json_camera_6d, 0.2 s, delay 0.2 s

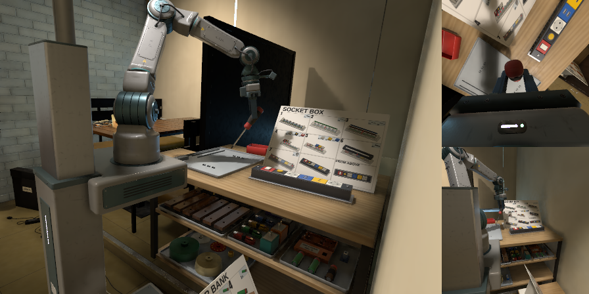R 131 -128 1014, 10 97 21, 5 20 -98, 33. Base. Camera 323, 5 -97 -22
{"arm": {"position": [0.131, -0.128, 1.014], "rotation": [0.994, -0.111, 0.025, 0.047, 0.204, -0.978], "gripper": 0.033}, "base": [0.000, 0.000, 0.000]}

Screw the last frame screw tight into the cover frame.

{"arm": {"position": [0.137, -0.123, 0.982], "rotation": [0.952, -0.258, -0.163, -0.120, 0.172, -0.978], "gripper": 0.000}, "base": [0.000, 0.000, 0.000]}
